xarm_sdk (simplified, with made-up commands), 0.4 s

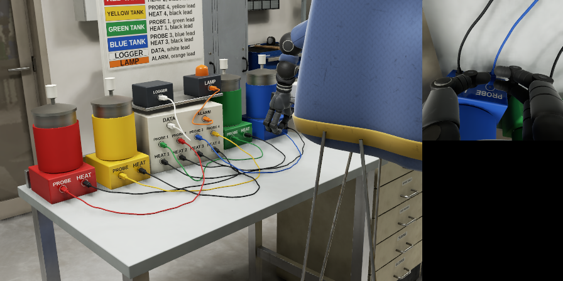R 750 -729 42, 20 -8 -98, 4 100 -7, 5, tips 0 -15 158, 15 12 159, -15 13 161. Base. Camera -270 896 575, 62 -73 -28, -77 -64 -3
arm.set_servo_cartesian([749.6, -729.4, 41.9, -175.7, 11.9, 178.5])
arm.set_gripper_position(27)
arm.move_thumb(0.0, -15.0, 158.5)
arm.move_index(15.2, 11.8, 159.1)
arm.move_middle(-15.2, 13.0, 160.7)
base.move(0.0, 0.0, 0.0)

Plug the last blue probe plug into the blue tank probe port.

arm.set_servo_cartesian([749.9, -729.7, 41.8, -175.7, 11.9, 178.5])
arm.set_gripper_position(0)
arm.move_thumb(0.0, -2.9, 151.4)
arm.move_index(15.2, 3.6, 155.1)
arm.move_middle(-15.2, 2.0, 154.8)
